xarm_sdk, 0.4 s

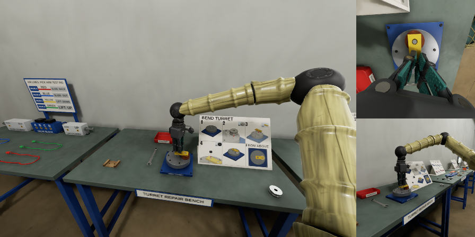R 685 -211 113, 0 0 -100, -70 71 0, 8. Base. Camera 139 -30 532, 88 -29 -37, -32 -95 0
arm.set_servo_cartesian([684.6, -210.8, 112.9, 180.0, 0.3, -135.3])
arm.set_gripper_position(61)
base.move(0.0, 0.0, 0.0)

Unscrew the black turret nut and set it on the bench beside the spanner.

arm.set_servo_cartesian([685.0, -211.0, 113.8, 180.4, -0.2, -87.0])
arm.set_gripper_position(3)
base.move(0.2, 0.0, 0.0)
